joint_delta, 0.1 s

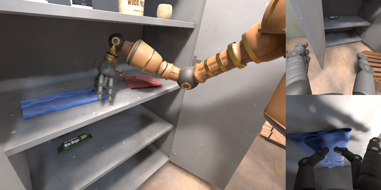R joints 31 33 83 47 -95 -126, 654 -414 794, 36 25 -90, -59 81 -1, 12, tips 0 -21 143, 23 97 134, 0 8 142, -23 97 134. L joints -25 49 91 125 -56 -14, 404 341 643, 42 -80 -42, -89 -46 -1, 126, tips 0 76 145, 23 -74 147, 0 -74 147, -23 -74 147. Torso joints 611. Camera 435 136 1074, 2 -89 -46, -100 -5 7

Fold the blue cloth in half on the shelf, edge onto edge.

R515479479455467441510t500500502i500506495m500510505r500505495
